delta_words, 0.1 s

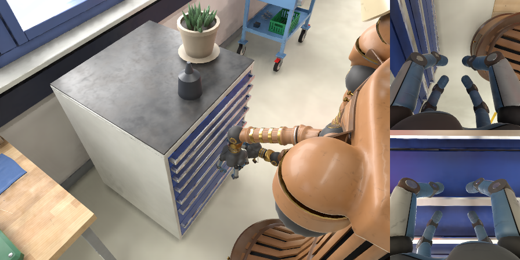R 201 1372 1060, -80 14 58, -50 -70 -52, 86, tips 0 -45 178, 45 0 178, 0 60 180, -60 1 180. L 156 1250 782, 0 100 0, 99 0 16, 49, tips 0 34 178, 34 0 179, 0 -35 179, -35 0 179. Camera 1466, -2 77 64, 100 3 0

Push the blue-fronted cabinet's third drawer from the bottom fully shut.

R right 38 up 3 near 26 tipaway 0 close 13t500500500i500500500m500486499r514500499 L near 1 tipaway 0 open 1t500500500i500500500m500500500r500500500
